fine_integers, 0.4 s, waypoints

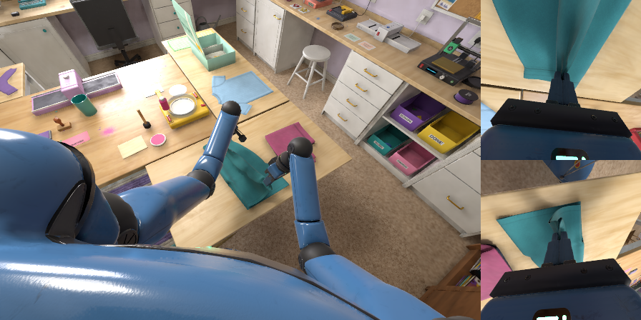R 450 20 123, -16 30 -94, -77 56 31, 4. L 603 275 79, -3 22 -98, -84 52 14, 4. Base. Head 18 58. Camera 96 21 825, 50 16 -85, 31 -95 0
45027,2019,12256,13676,-27688,-5446,390,60321,27465,7943,-14745,26696,3183,378,0,0,0,3151,10123

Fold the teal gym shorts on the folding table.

47675,-34,7716,13282,-25984,-6712,45,61851,26060,5554,-15148,26272,4497,108,16,-9,0,3155,10122
